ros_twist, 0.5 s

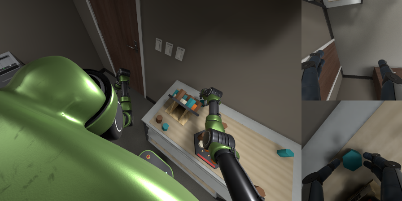R 763 -14 73, 17 -15 -97, -68 -74 0, 56, tips 0 -37 145, 12 35 146, -12 36 147. L 389 622 87, 15 19 -97, -98 18 -11, 126, tips 0 75 145, 12 -74 147, -12 -74 147. Base. Camera 90 46 849, 42 34 -84, 62 -78 0

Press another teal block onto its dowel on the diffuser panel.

right_twist: {linear: {x: -0.002, y: -0.002, z: 0.000}, angular: {x: 0.00, y: 0.00, z: 0.00}}
right_gripper: {position: 0.055}
right_thumb: {thumb_x: 0.000, thumb_y: 0.000, thumb_z: 0.000}
right_index: {index_x: 0.000, index_y: 0.000, index_z: 0.000}
right_middle: {middle_x: 0.000, middle_y: 0.000, middle_z: 0.000}
left_twist: {linear: {x: 0.000, y: 0.000, z: 0.000}, angular: {x: 0.00, y: 0.00, z: 0.00}}
left_gripper: {position: 0.126}
left_thumb: {thumb_x: 0.000, thumb_y: 0.000, thumb_z: 0.000}
left_index: {index_x: 0.000, index_y: 0.000, index_z: 0.000}
left_middle: {middle_x: 0.000, middle_y: 0.000, middle_z: 0.000}
cmd_vel: {linear: {x: 0.000, y: 0.000}, angular: {z: 0.000}}
